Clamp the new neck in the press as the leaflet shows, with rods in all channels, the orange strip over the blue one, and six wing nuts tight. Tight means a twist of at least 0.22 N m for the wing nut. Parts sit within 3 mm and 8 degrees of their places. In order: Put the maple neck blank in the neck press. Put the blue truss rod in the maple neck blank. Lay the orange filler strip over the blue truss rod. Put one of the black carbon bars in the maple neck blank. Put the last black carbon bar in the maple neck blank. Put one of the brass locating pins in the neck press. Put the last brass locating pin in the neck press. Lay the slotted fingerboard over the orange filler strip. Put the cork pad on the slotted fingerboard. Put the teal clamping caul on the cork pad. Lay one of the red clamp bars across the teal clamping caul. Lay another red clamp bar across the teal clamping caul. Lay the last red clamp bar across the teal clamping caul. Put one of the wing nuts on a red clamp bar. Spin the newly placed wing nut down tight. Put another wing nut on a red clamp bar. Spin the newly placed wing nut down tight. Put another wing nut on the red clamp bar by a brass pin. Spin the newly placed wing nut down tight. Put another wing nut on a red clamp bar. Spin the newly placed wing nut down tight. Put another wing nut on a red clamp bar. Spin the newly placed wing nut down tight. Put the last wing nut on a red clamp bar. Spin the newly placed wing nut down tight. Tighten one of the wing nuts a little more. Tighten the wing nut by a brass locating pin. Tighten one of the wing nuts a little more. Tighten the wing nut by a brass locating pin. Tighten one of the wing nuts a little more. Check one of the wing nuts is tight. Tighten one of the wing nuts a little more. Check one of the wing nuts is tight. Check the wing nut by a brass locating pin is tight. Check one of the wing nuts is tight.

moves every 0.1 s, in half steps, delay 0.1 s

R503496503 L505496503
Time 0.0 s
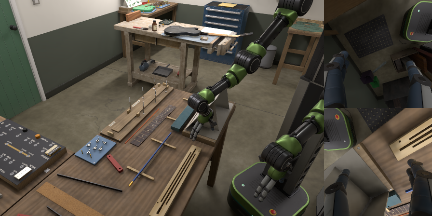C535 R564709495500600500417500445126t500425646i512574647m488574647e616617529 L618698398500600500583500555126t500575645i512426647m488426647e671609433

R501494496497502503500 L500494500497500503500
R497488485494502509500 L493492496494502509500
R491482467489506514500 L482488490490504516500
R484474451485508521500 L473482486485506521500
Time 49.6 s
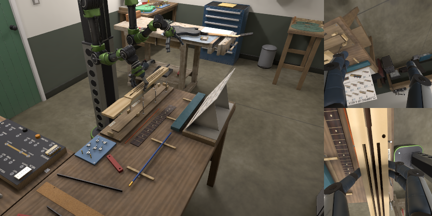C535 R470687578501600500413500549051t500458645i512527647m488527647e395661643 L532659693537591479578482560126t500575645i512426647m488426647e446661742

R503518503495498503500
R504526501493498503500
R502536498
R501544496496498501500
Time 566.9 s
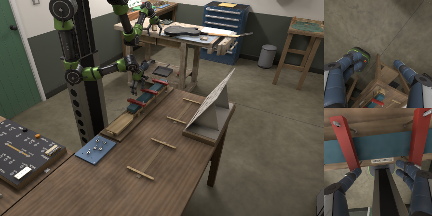C535 R467699592500600499451499413078t500453646i512548647m488548647e374658566 L489658769500600500600500502072t500545645i512457646m488456646e446649701

R484498509
R485500511t500499500
R487500513
R486500515t500498500
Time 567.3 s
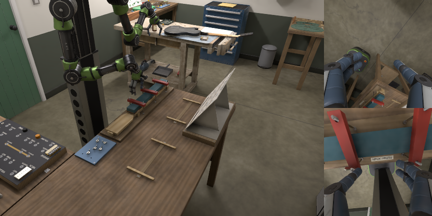C535 R466699593500600499451499413077t500454646i512548647m488548647e373658566 L489658769500600500600500502072t500545645i512457646m488456646e446649701

R490500516t500497500
R492500517t500496500
R496500518t500495500
R500498516t500494500
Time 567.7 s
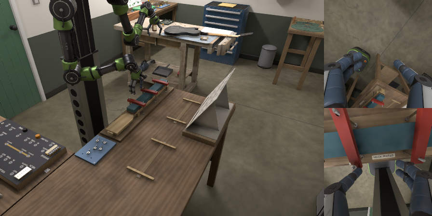C535 R464699596500600499451499413076t500455646i512548647m488548647e372658565 L489658769500600500600500502072t500545645i512457646m488456646e446649701

R505498515
R509498514t500491500
R511498513t500489499
R514500511t500488499
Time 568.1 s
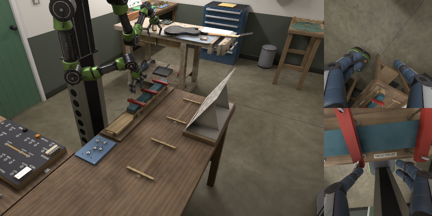C535 R465699598499600498452498412074t500457646i512548647m488548647e374658565 L489658769500600500600500502072t500545645i512457646m488456646e446649701

R514500509t500487499
hold
hold
Rt500498500
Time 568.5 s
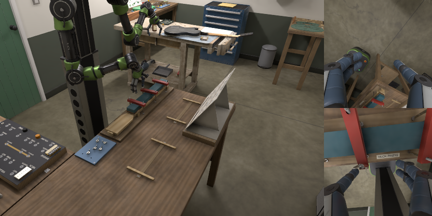C535 R467699599499600498452498412085t500446645i512548647m488548647e376658566 L489658769500600500600500502072t500545645i512457646m488456646e446649701

hold
Rt500501500
Rt500502500
R497498497t500503500
R491500494t500503500
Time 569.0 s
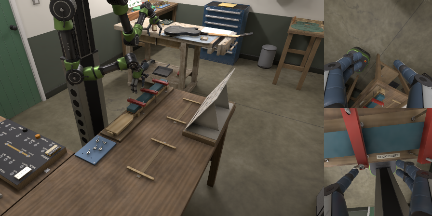C535 R467699599499600499452498412085t500446645i512548647m488548647e376658566 L489658769500600500600500502072t500545645i512457646m488456646e446649701

R487500493t500504500
R486500491t500504500
R486500491
R488500489
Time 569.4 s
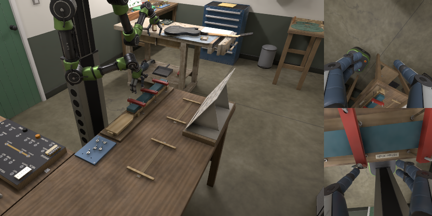C535 R466699598499600499452499412081t500450645i512548647m488548647e374658566 L489658769500600500600500502072t500545645i512457646m488456646e446649701

R491502488
R493500484
R496500483
R498500483
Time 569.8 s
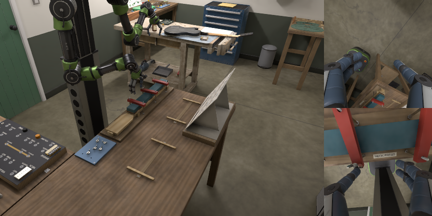C535 R464700597499600499452499412080t500451645i512548647m488548647e372658565 L489658769500600500600500502072t500545645i512457646m488456646e446649701

R500498482
R504498481t500504501
R509498479t500506501
R515498481t500509501
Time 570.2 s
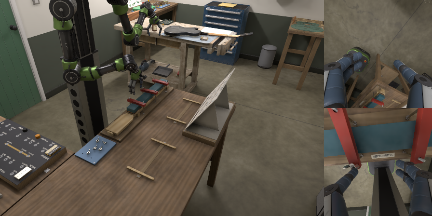C535 R464700595499600499453499412086t500445645i512548647m488548647e372658565 L489658769500600500600500502072t500545645i512457646m488456646e446649701

R501500496500500500500t500511501
Rt500513501
R498500498t500514501
Rt500505500
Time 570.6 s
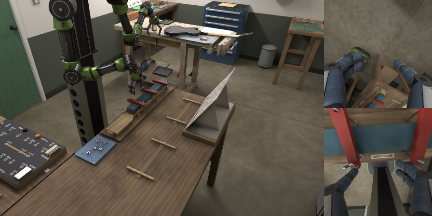C535 R464700594499600499455499411081t500450646i512548647m488548647e373658566 L489658769500600500600500502072t500545645i512457646m488456646e446649701

Rt500499500
hold
Rt500497500
R500498500
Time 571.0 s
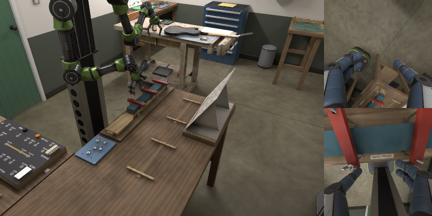C535 R464700594498600499454498411077t500454646i512548647m488548647e372658565 L489658769500600500600500502072t500545645i512457646m488456646e446649701

R500496500t500497499
R502496498
R502498498
R503498497
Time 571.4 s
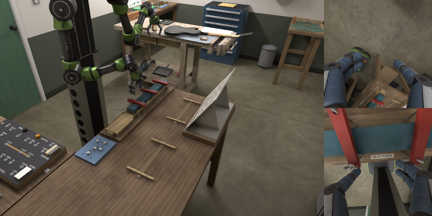C535 R464699594498600499453498412080t500451645i512548647m488548647e373658566 L489658769500600500600500502072t500545645i512457646m488456646e446649701

R503500497
hold
R505500497
Rt500498501
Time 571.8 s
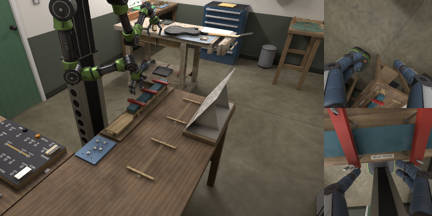C535 R464700594498600499454498411079t500452645i512548647m488548647e373658566 L489658769500600500600500502072t500545645i512457646m488456646e446649701

R503498497
hold
hold
hold
